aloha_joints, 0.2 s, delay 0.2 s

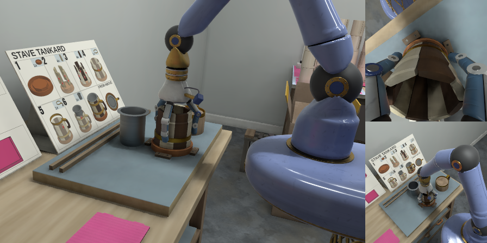R joints 3 24 3 120 -3 37 -28, 448 -1 881, -1 0 -100, 86 51 -1, 103, tips 0 -62 147, 51 28 147, -51 29 147. Torso joints 518. Base. Camera 179 833 1220, 26 -91 -33, -95 -31 9
[0.051, 0.415, 0.059, 2.092, -0.047, 0.645, -0.488, 0.73, 0.000, -0.062, 0.147, 0.051, 0.028, 0.147, -0.051, 0.029, 0.147, 0.518, 0.000, 0.000, 0.000]

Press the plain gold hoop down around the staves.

[0.055, 0.364, 0.064, 2.075, -0.040, 0.713, -0.493, 0.82, 0.000, -0.070, 0.147, 0.059, 0.033, 0.147, -0.059, 0.034, 0.147, 0.518, 0.000, 0.000, 0.000]
